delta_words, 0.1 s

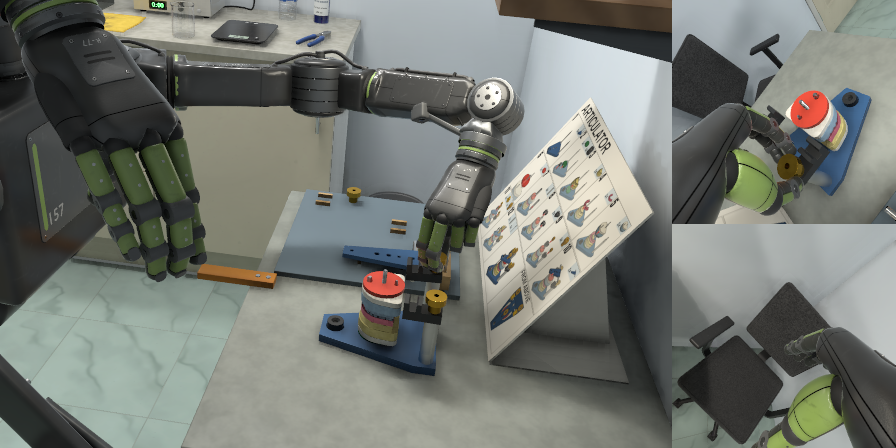R -127 266 456, 0 100 0, 73 0 -68, 96, tips 15 -12 123, 21 106 124, 4 106 125, -13 107 122, -28 104 102. L 180 522 843, 1 100 -1, 50 1 86, 21, tips 16 -28 124, 24 -65 125, 7 -64 125, -10 -42 56, -22 -42 51. Base. Camera 645, 3 49 87, 100 -7 0

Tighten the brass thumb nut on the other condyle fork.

R right 0 tipaway 0 L up 1 near 1 cw 5 close 1t500501500i500499500m500499500r499500500l501501500 B500500500
